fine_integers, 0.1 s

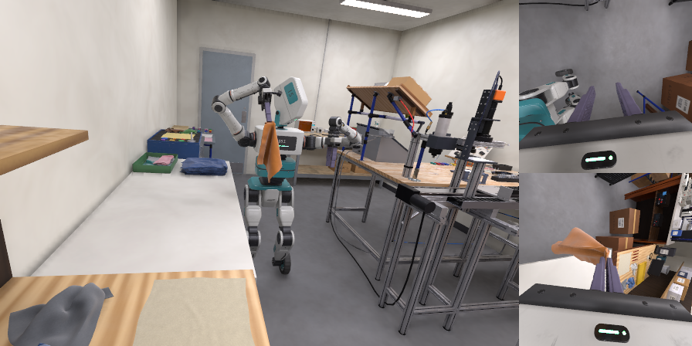R 461 -169 1326, 69 5 -72, 72 -13 68, 4. L 378 256 1084, 14 0 -99, 99 0 14, 50. Base. Camera 1815 -464 1455, -94 19 -29, 17 98 9
46132,-16925,132588,19021,17093,8079,403,37828,25586,108406,21510,21416,1462,5036,0,0,0

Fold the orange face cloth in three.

46190,-16921,132568,19009,17116,8067,0,37859,25601,108388,21515,21422,1450,5036,-2824,0,0
